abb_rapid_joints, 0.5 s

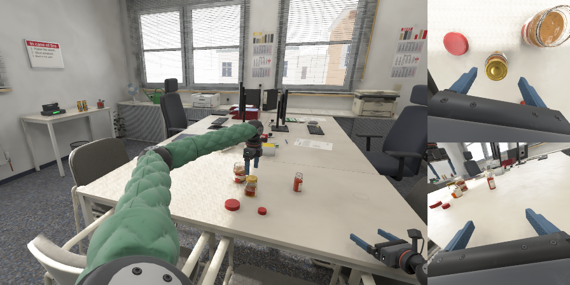R joints 52 -4 -59 65 -87 29 -52, 871 426 43, 23 96 -18, 97 -23 0, 110. L joints 66 80 -60 72 84 -95 -71, 684 897 144, 0 0 -100, 87 48 0, 88. Torso joints 528. Camera 101 94 611, 40 86 -32, 91 -42 -1
T_ROB_R: MoveAbsJ [52.3,-4.4,-58.8,64.5,-87.3,28.6,-51.9], vmax, fine, tool0;
T_ROB_R: g_MoveTo 110.0;
T_ROB_L: MoveAbsJ [66.1,80.2,-59.9,71.9,83.9,-94.6,-70.6], vmax, fine, tool0;
T_ROB_L: g_MoveTo 88.0;
Set_torso [528.0];

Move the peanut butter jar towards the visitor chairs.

T_ROB_R: MoveAbsJ [52.1,-4.5,-58.7,64.3,-87.1,28.7,-52.5], vmax, fine, tool0;
T_ROB_L: MoveAbsJ [66.2,78.1,-57.4,65.5,81.5,-95.9,-12.7], vmax, fine, tool0;
Set_torso [531.5];
